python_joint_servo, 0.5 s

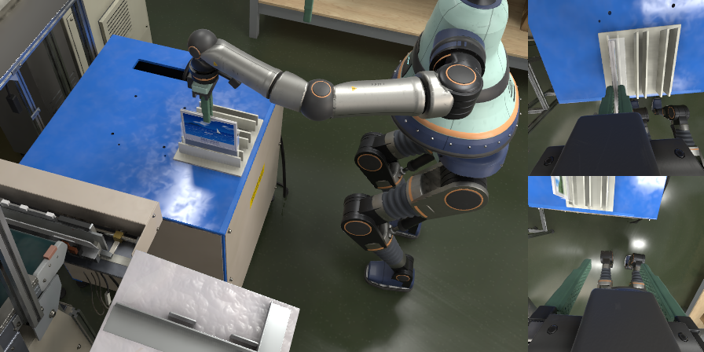R joints 118 -11 -74 52 -73 114 -109, 403 81 413, 0 0 -100, 0 -100 0, 80. L joints 88 26 -79 43 81 -96 16, 602 285 175, 0 0 -100, 0 -100 0, 6. Torso joints 257. Camera 242 1138 1172, 14 -58 -81, -96 -28 4
right.servo_j([2.055, -0.192, -1.291, 0.914, -1.277, 1.987, -1.903])
right.gripper.move(0.080)
left.servo_j([1.536, 0.456, -1.372, 0.746, 1.413, -1.671, 0.276])
left.gripper.move(0.006)
torso.move(0.257)

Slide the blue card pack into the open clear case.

left.servo_j([1.510, 0.464, -1.370, 0.762, 1.406, -1.649, 0.283])
left.gripper.move(0.000)
